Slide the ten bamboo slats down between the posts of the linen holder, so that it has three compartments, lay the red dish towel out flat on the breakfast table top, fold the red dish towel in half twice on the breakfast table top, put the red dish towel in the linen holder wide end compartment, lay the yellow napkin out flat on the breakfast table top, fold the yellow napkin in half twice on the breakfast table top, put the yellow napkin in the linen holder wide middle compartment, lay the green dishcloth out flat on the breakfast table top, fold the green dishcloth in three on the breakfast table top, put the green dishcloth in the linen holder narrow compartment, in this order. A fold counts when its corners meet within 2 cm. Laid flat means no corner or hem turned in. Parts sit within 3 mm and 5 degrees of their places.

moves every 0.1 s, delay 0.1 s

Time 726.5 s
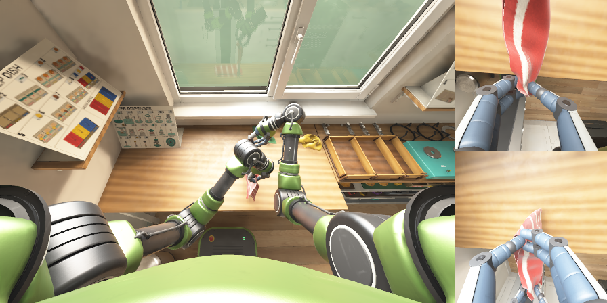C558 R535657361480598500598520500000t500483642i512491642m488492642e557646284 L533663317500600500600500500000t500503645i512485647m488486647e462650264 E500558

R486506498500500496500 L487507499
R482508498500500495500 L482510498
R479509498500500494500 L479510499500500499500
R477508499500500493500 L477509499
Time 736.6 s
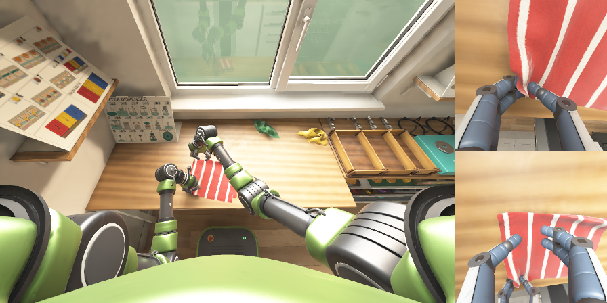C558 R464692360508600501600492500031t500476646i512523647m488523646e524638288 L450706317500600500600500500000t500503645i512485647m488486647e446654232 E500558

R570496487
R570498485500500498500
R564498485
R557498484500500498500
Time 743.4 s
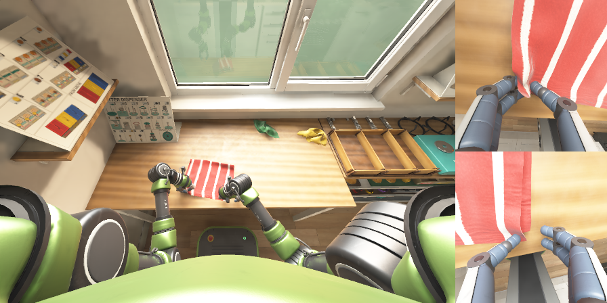C558 R503708306516599501599484499032t500474646i512523647m488524646e562654235 L442706318501600500600499500003t500507648i512484647m488489647e446654235 E500558

Rt500498501
hold
R502503498t500490500i500507500m500507500 Lt500486493i500508497m500507497
R502500498t500488500 L500500501t500476486i500516493m500515493
R502496498t500489500 L501500501t500468479i500523489m500522489
R501491497t500492500 L502500500t500468478i500523489m500523488
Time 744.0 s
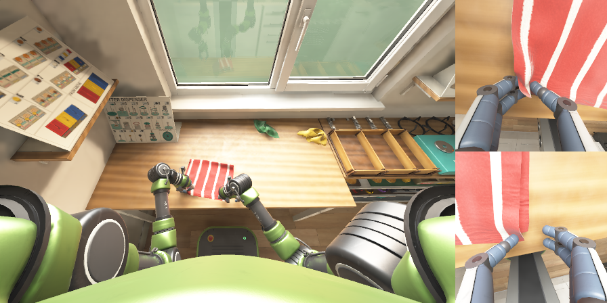C558 R503707305516599501599484499042t500469646i512528647m488528647e562654235 L442706318501600500600499500001t500506647i512486646m488490646e446654235 E500558

R500486500t500496500 L503500499t500468478
R499483504500500501500t500503500 L503500499
R497481514500500502500t500506500
R494480525500500504500
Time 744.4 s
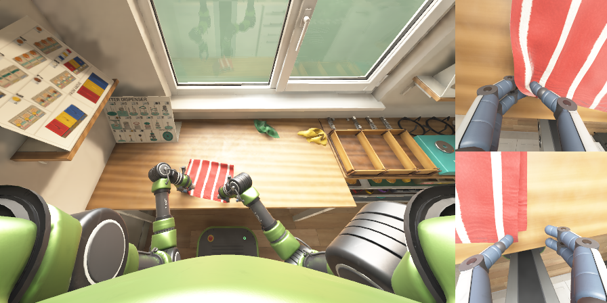C558 R504704305517599500599483500051t500462646i512530647m488530646e562654235 L443706318500600500600500500000t500505647i512486646m488490646e446654234 E500558

R491481536500500504500
R490486543500500504500
R491490546500500504500
R492493546500500505500
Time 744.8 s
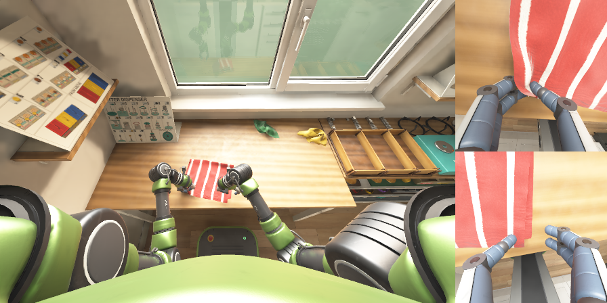C558 R501699315513599500599487500046t500468646i512530647m488530646e556654242 L443707318500600500600500500000t500505647i512486646m488490646e446654235 E500558

R493495545500500505500
R493496544501500505500
R494497545501500504500
R496496546501500504500
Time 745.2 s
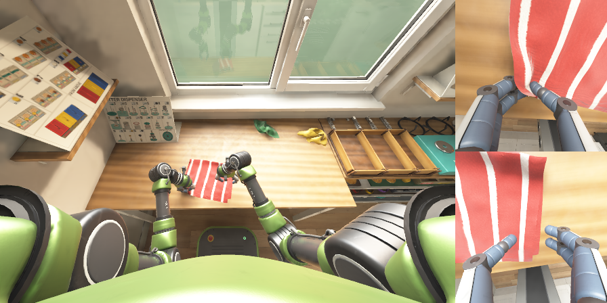C558 R498697329508600500600492500046t500468646i512530647m488530646e550654253 L443707318500600500600500500000t500505647i512486646m488490646e446654234 E500558

R498496544500500504500
R499497537500500504500
R500498527
R500499515
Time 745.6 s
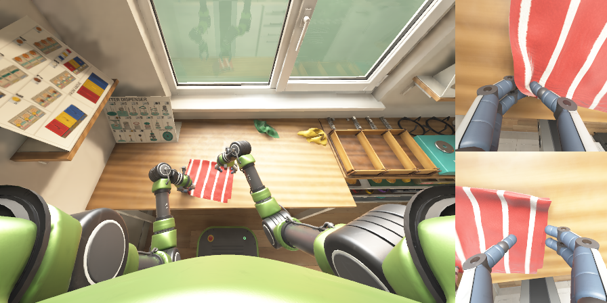C558 R497696343503600500600497500046t500468646i512530647m488530646e546652264 L443707318500600500600500500000t500505647i512486646m488490646e446654234 E500558

hold
hold
hold
R499503498501503500500
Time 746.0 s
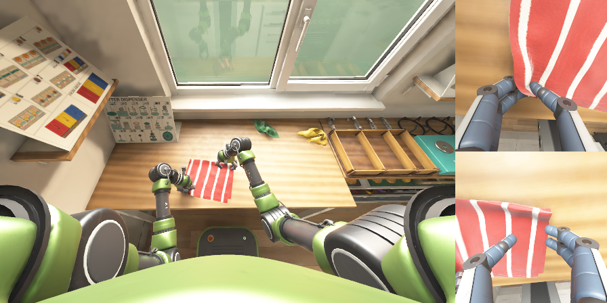C558 R497696347502600500600498499046t500468646i512530647m488530646e545651268 L443707318500600500600500500000t500505647i512486646m488490646e446654234 E500558

R499507496501506500500
R498513494500510500500
R498517494500513500500
R499519496500516500500
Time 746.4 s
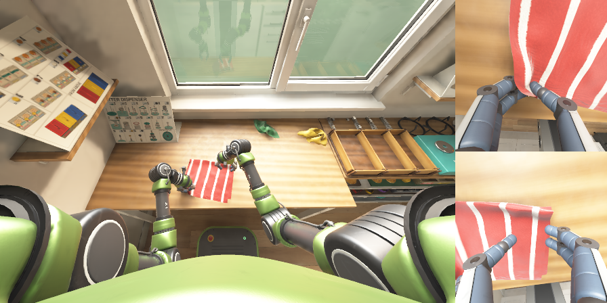C558 R496698346502600500600498493046t500468646i512530647m488530646e545652266 L443707318500600500600500500000t500505647i512486646m488490646e446654234 E500558

R500518497501516500500
R500514499501513500500
R500509501501509501500
R500505505
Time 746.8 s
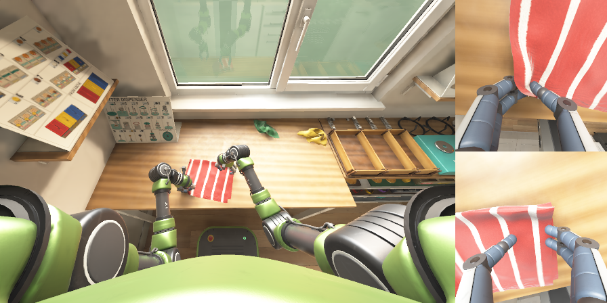C558 R496704346502600500597498477046t500468646i512530647m488530646e546653263 L443707318500600500600500500000t500505647i512486646m488490646e446654234 E500558

R501503508
R502502512500501500500
R503501515
R504501515
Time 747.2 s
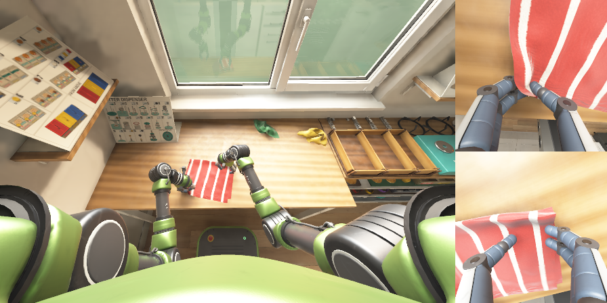C558 R496705349502600500597498474046t500468646i512530647m488530646e546652264 L443707318500600500600500500000t500505647i512486646m488490646e446654234 E500558

R504501514
R503501512
R502501510
R502502508
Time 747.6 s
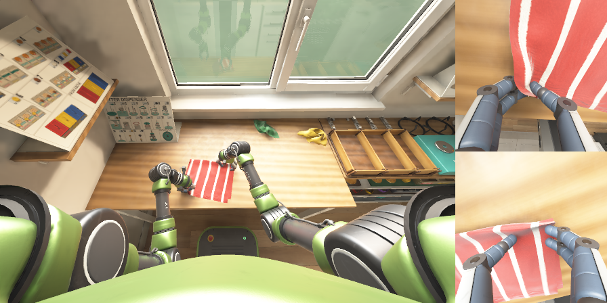C558 R497706353502600500596498474046t500468646i512530647m488530646e545651268 L443707318500600500600500500000t500505647i512486646m488490646e446654234 E500558

R502503507
R502504507
R502504507
R502503505
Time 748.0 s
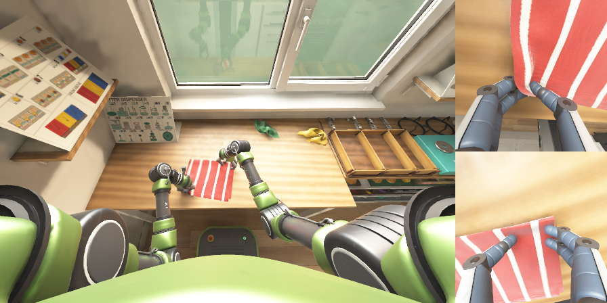C558 R498707356502600500596498474045t500468646i512530647m488530646e544651270 L443707318500600500600500500000t500505647i512486646m488490646e446654234 E500558

R501502503
R501501501
hold
hold
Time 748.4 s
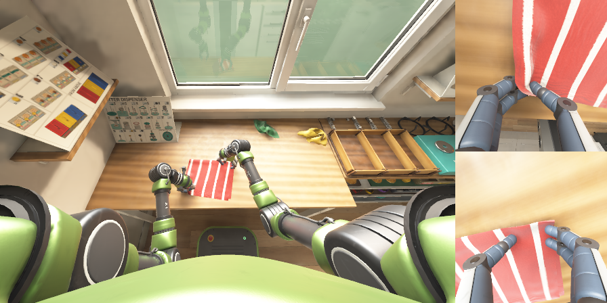C558 R498708357502600500596498474045t500468646i512530647m488530646e544650271 L443707318500600500600500500000t500505647i512486646m488490646e446654234 E500558

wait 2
R500496499t500506500i500495500m500495500
R500492499
R500486499t500506500i500495500m500495500
R500483498t500502499i500499500m500499500
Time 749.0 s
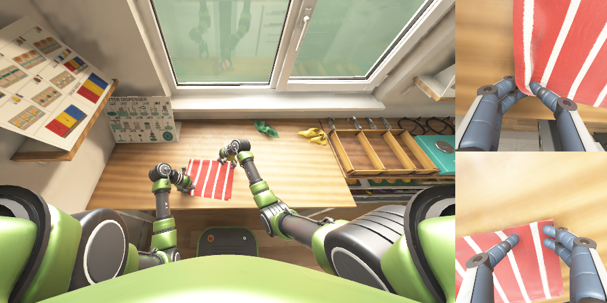C558 R498707357502600500596498474037t500472646i512526647m488526646e544650271 L443707318500600500600500500000t500505647i512486646m488490646e446654234 E500558

R500483496500498499500t500512496i500491498m500492498
R500486491500496498500t500521492i500484495m500484495
R500489480499494497500t500500501i500499500m500499500
R500492467499492497500m500504502
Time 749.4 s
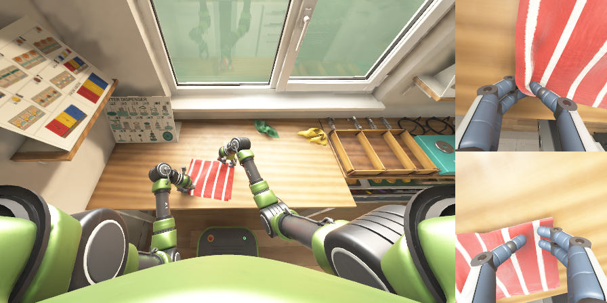C558 R498702356503600500597497476011t500487641i512515644m488516644e544650271 L443707318500600500600500500000t500505647i512486646m488490646e446654234 E500558

R501493452499492496500m500507503
R502492441499491496500
R503493435499491496500 L501499499
R503495434499491496500
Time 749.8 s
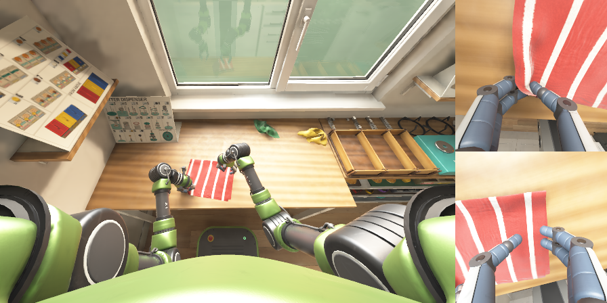C558 R498700341507600500599493485029t500476646i512522646m488522647e546653262 L443707318500600500600500500000t500505647i512486646m488490646e446654234 E500558

R502498440499491496500
R501500447499492496500
R502501455499494496500
R502502459499496497500
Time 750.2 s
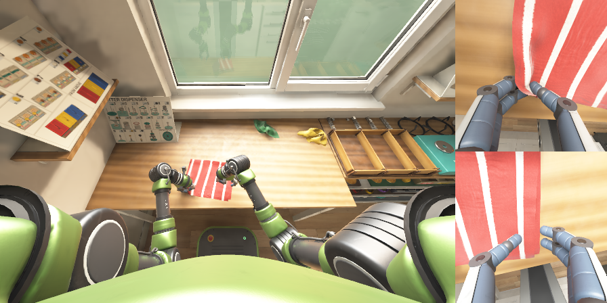C558 R499699323512599500599488494029t500476646i512522646m488522647e552654249 L443707318500600500600500500000t500505647i512486646m488490646e446654234 E500558

R501503463499497497500
R500504466500498497500
R500507470500498497500
R500509474
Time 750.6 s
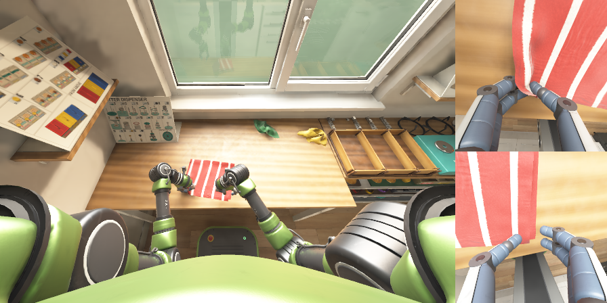C558 R499700311515599500599485498029t500476646i512522646m488522647e557654242 L443707318500600500600500500000t500505647i512486646m488490646e446654234 E500558

R500509479500499498500
R500508484
R500505490500499499500
hold
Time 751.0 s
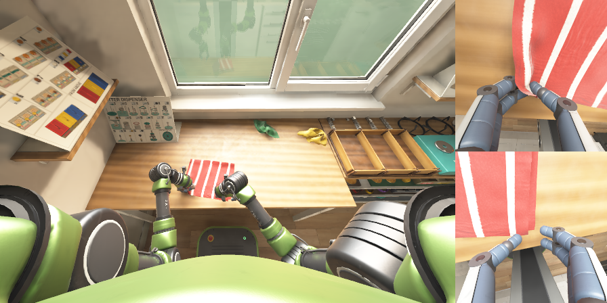C558 R499703305517599500599483499029t500476646i512522646m488522647e560654238 L443707318500600500600500500000t500505647i512486646m488490646e446654235 E500558

hold
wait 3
R500502499 L499499499t500471481i500521491m500521490
R501505499 Lt500486490i500513495m500511495
R501510499 L498498499t500503497i500503499m500500499
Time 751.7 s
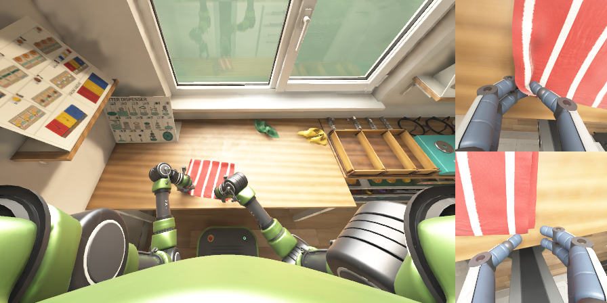C558 R499703305518598500598482499029t500476646i512522646m488522647e561654237 L443707318500600500600500500000t500505647i512486646m488490646e446654234 E500558

R501512498 L498498499t500509499i500499500m500496500
R501511499 L498498499t500509500i500498501m500495501
R501509499 Lt500508500
R501506499 Lt500503501m500498501
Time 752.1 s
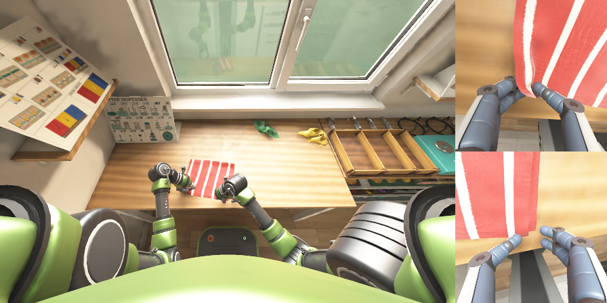C558 R499707304518598500598482499029t500476646i512522646m488522647e561654237 L442706318500600500600500500009t500513645i512487646m488487646e446654235 E500558

Lt500499500
Rt500499500
R502502499 Lt500499500m500501500
R504502499
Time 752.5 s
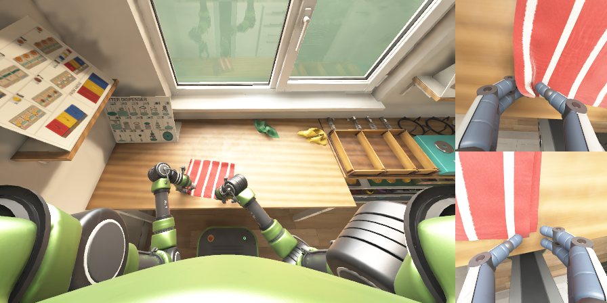C558 R499708305517599501599483499028t500477645i512522646m488522647e561654237 L442706318500600500600500500012t500515645i512486646m488485647e446654235 E500558

R506501499t500498501
R509501498
R512502498
R512502498
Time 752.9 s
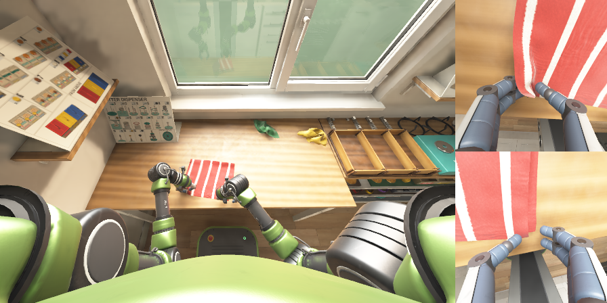C558 R500708304517599501599483499029t500476645i512522646m488522647e562654236 L442706318500600500600500500012t500515646i512486646m488486647e446654235 E500558

R510502498
hold
hold
hold
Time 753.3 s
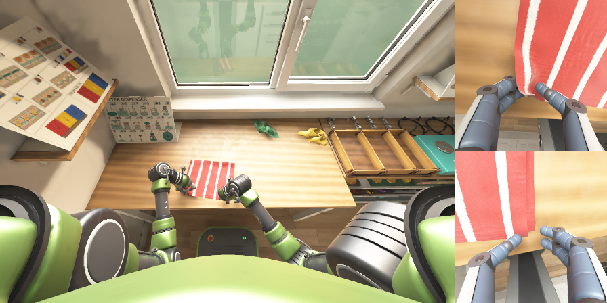C558 R503708304517599501599483499029t500476645i512522646m488522647e562653234 L442706318500600500600500500012t500515646i512486646m488486647e446654235 E500558

R502502499
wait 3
R502497499 L501497499
R501492499 L502494500
R501487499 L503492500
R500483499 L503491500
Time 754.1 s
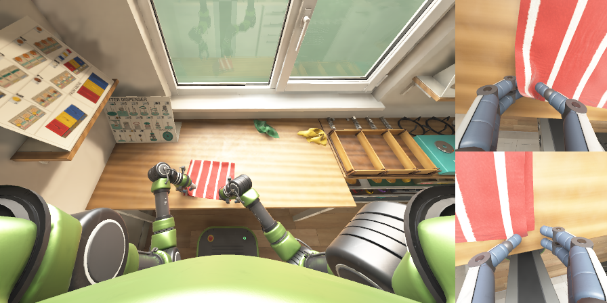C558 R504707304517599500599483499030t500475646i512522646m488522647e562653234 L442706318500600500600500500012t500515646i512486646m488486647e446654235 E500558

R499485499t500501500
R499489498
R499494499
R500497499 L500499499
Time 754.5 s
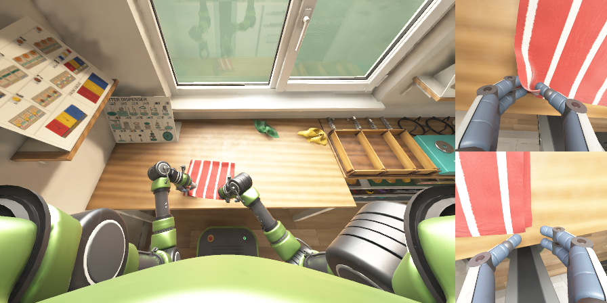C558 R504702304517598501598483499030t500476646i512522646m488522647e562653235 L443703318500600500600500500012t500515646i512486646m488486647e446654235 E500558

hold
hold
hold
Lt500495500i500505500m500506500
hold
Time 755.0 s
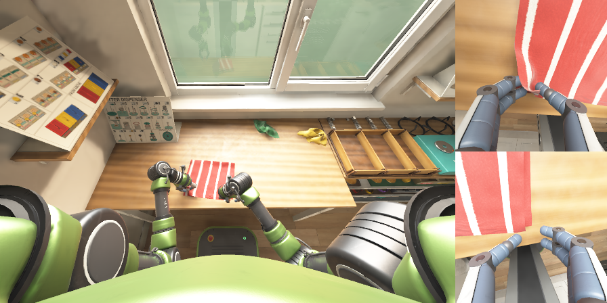C558 R503702304518598500598482499029t500476646i512522646m488522647e562653235 L443703318500600500600500500012t500515646i512486646m488486647e446654235 E500558

Lt500495500i500505500m500506500
Lt500495500i500505500m500506500
Lt500495500i500505500m500506500
Lt500495500i500505500m500506500
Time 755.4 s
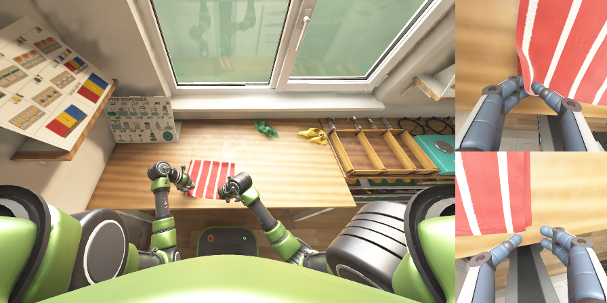C558 R503702304518598500598482499029t500476646i512522646m488522647e562653235 L443703318500600500600500500000t500509646i512492647m488493647e446654235 E500558

Lt500494500i500506500m500506499
Lt500497499i500507499
Lt500490495i500508496m500509496
Lt500479488i500517491m500518491
Lt500469480i500524486m500525485
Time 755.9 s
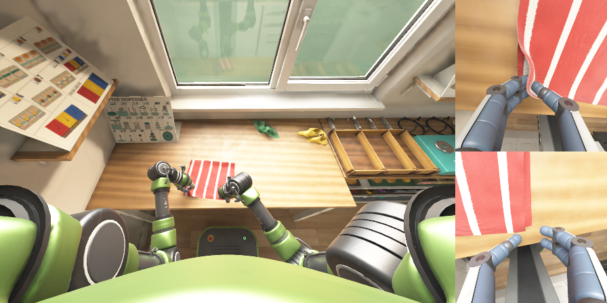C558 R503702304518598500598482499029t500476646i512522646m488522647e562653235 L443703318500600500600500500000t500507646i512495647m488496648e446654235 E500558

Lt500468479i500525485m500527484
hold
Li500525486
R498500502 L502499499
R496500505 L504500499
R494500508 L506500500
R492500509 L507501500
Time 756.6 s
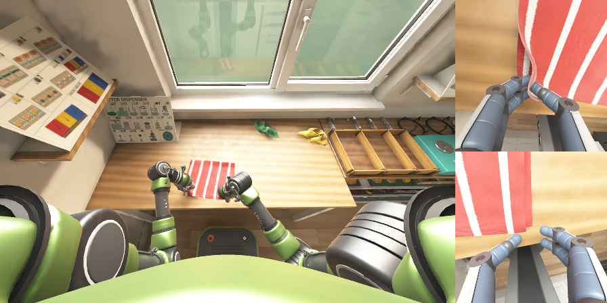C558 R503702304518598500598482499029t500476646i512522646m488522647e562654235 L443703318500600500600500500000t500506645i512495647m488498647e446654235 E500558

R492500509 L506503500
R493501508 L505504500
R494501507 L504507499
R496502505 L503510499
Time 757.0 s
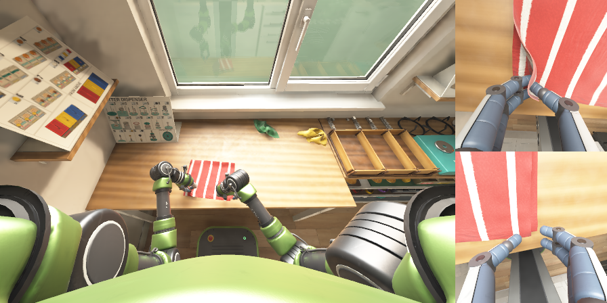C558 R501702308518598500598482499029t500476646i512522646m488522647e559654238 L445704318500600500600500500000t500506645i512495647m488498647e446654234 E500558

R498505503 L502513498
R499509501 L501513498
R500513499 L501510498
R500514498
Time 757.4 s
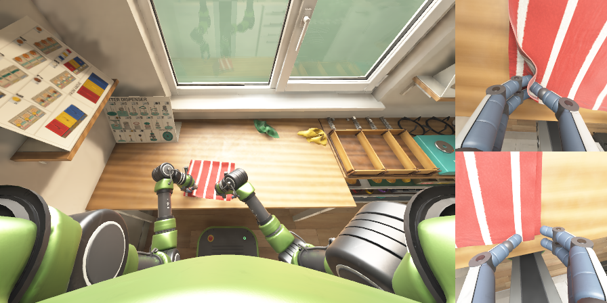C558 R500704309518598500598482499029t500476646i512522646m488522647e558654240 L446708318500600500600500500000t500506645i512495647m488498647e446654234 E500558

R500511498 Lm500524486
R501507499
hold
R503502500
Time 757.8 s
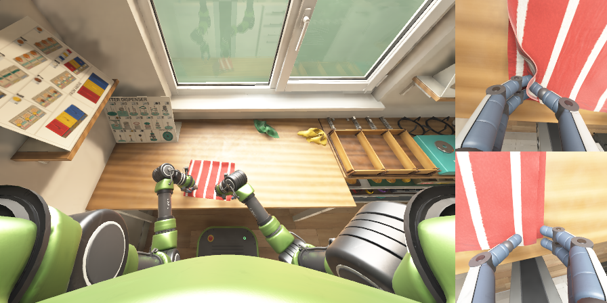C558 R499707309518598500598482500029t500476646i512522646m488522647e558654240 L446708318500600500600500500000t500505645i512495647m488498647e446654234 E500558

R504502499t500499500
R505502499
R507501499
R508501499t500499500
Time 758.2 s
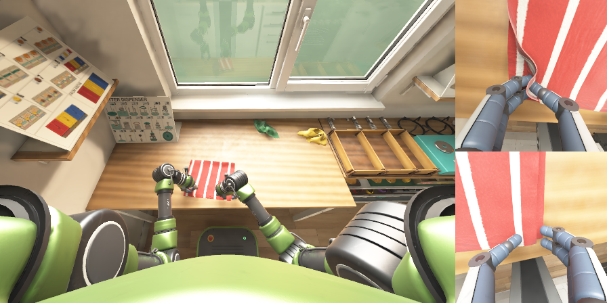C558 R500707309517599501599483499029t500476645i512522646m488522647e559654239 L446708318500600500600500500000t500505645i512495647m488499647e446654234 E500558

R509501500
R510501500
R510501500
R509501499t500501500
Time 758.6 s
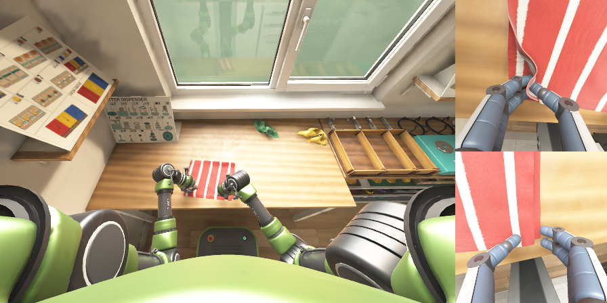C558 R502707309517599501599483500031t500475645i512522646m488522647e559654238 L446708318500600500600500500000t500505645i512495647m488499647e446654234 E500558

R507501499t500502500
Rt500503500 L500503499
R503501499
Rt500504499
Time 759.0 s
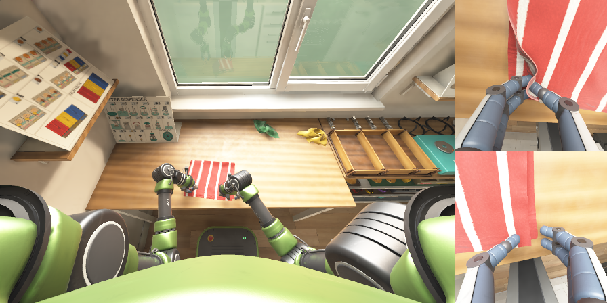C558 R504707309517599501599483499032t500473646i512522646m488522647e560654237 L446708318500600500600500500000t500505645i512495647m488499647e446654234 E500558

Rt500505499
hold
L500503499500500498500
Rt500505499 L499503499500500494500
L498503499500500490500
L497504499500500487500
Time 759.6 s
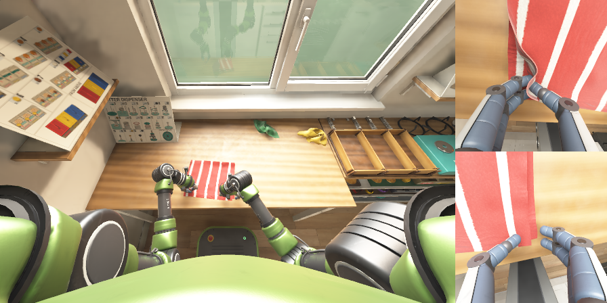C558 R504707309517599501599483499030t500475645i512522646m488522647e560654237 L446708318502600500600498500000t500505645i512495647m488499647e446654234 E500558

Rt500505500 L498504499500500488500t500470481
hold
hold
hold
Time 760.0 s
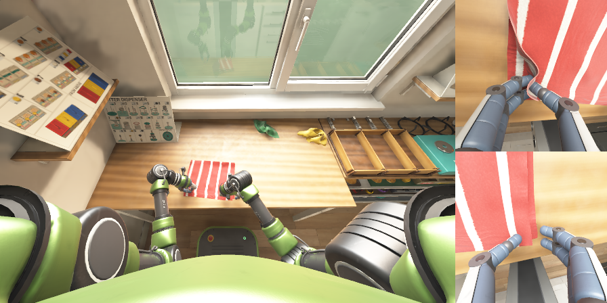C558 R504708309517599501599483499029t500476646i512522646m488522647e560654237 L446708318515599500599485500000t500505645i512495647m488499647e446654236 E500558

Rt500503499
hold
Lt500485491i500505497m500505496
Lt500515500i500495500m500491500
hold
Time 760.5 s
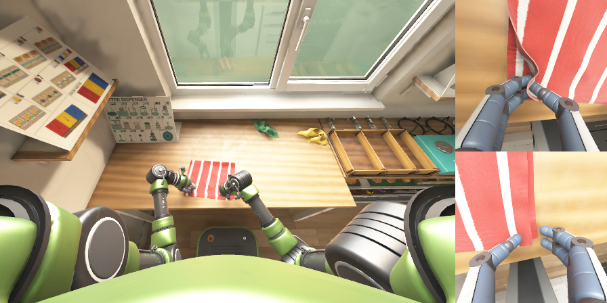C558 R504708309517599501599483500029t500477646i512522646m488522647e560654237 L446708318516599500599484500000t500505645i512494646m488498646e446654237 E500558

Lt500518502
Rt500501499 Lt500520501
Lt500520500
Rt500500499
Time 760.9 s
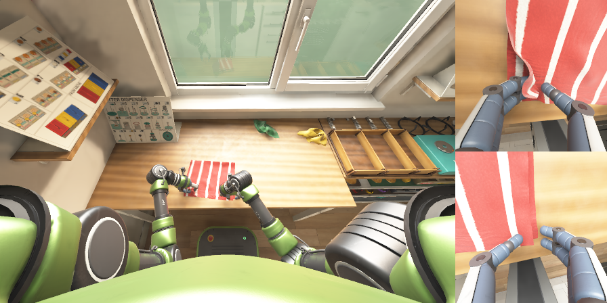C558 R504708309517599500599483499027t500478645i512522646m488522647e560654237 L446709318516599500599484500013t500525646i512495645m488494645e446654236 E500558

Rt500499500 Lt500507500
hold
hold
R502500499t500499501
R503499499
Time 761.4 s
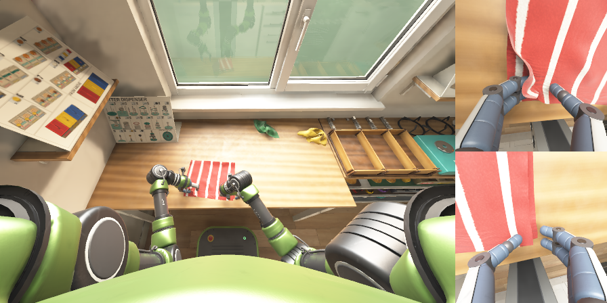C558 R505708309517598500598483499028t500477645i512522646m488522647e560654237 L446709318516599500599484500027t500539646i512495645m488494645e446654236 E500558

R505500499
R507500499
R508501500
R509501500
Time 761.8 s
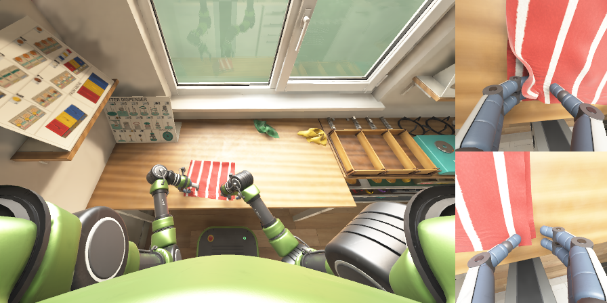C558 R506707309517599501599483499030t500475646i512522646m488522647e560654236 L446709318516599500599484500027t500539646i512495645m488494645e446654236 E500558

R508501500
R507501500t500502500
Rt500503500
hold
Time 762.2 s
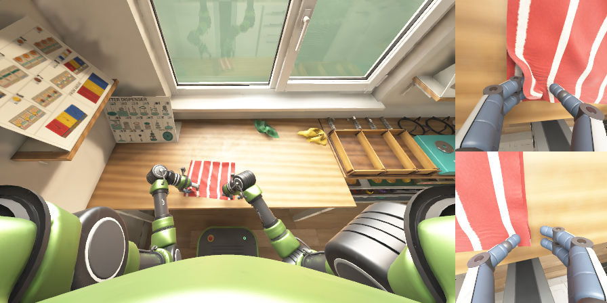C558 R508707309517599501599483499031t500474646i512522646m488522647e560654235 L446709318516599500599484500027t500539646i512495644m488494645e446654236 E500558

hold
Rt500505499
hold
Rt500505499
Rt500505499
Rt500504499i500502500m500502500
R501499499t500497499i500508500m500508500
R501495498t500495499
R500489498t500495499
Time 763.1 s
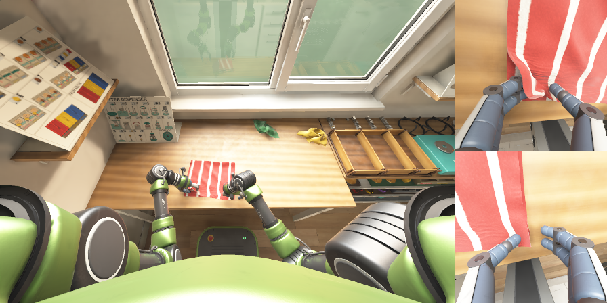C558 R508707309517599501599483499034t500474646i512525646m488525647e560654235 L446709318516599500599484500027t500539646i512496644m488494645e446654236 E500558

R499484499t500496500
R497481502t500498500
R497482504
R496483511500500501500
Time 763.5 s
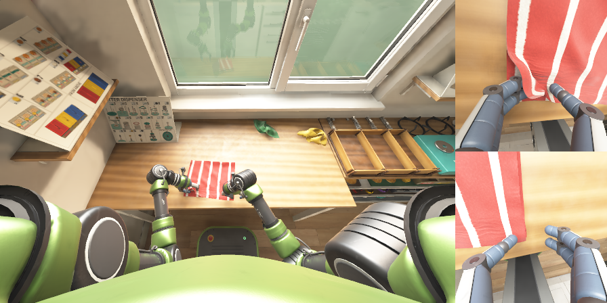C558 R508703309517598500598483499044t500469645i512530646m488530647e560654235 L446709318516599500599484500027t500539646i512495645m488494645e446654236 E500558

R496484519
R494486530
R492488538500500501500
R490490545500500501500
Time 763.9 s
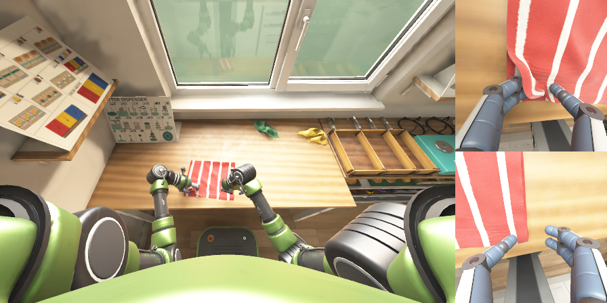C558 R507698314517599500599483500045t500468645i512530646m488530647e557654240 L446709318516599500599484500027t500539646i512495645m488494645e446654236 E500558

R489490549
R488490551500500502500
R486492549
R482493545500500502500
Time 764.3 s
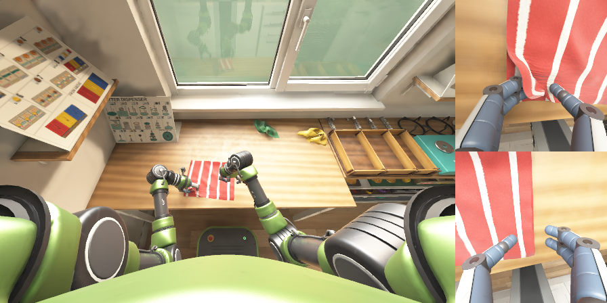C558 R504695329515599500599485500045t500468645i512530646m488530647e550654253 L446709318516599500599484500027t500539646i512495645m488494645e446654236 E500558

R479494541501500502500
R472493538501500502500
R465493537501500503500
R459493537
